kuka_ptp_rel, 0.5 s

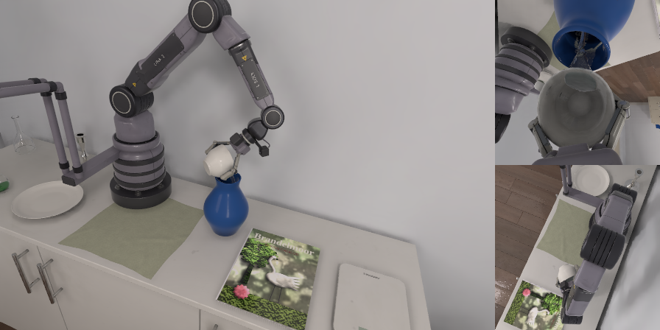R joints 1 40 107 -23 75 131, 314 -84 239, -61 -37 -70, 76 -54 -37, 81. Camera 597 -736 664, -25 83 -51, 94 33 8

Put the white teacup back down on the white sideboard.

PTP_REL {A1 -4.45, A2 7.88, A3 -7.57, A4 -4.39, A5 16.25, A6 7.31}
GRIP(71.9)
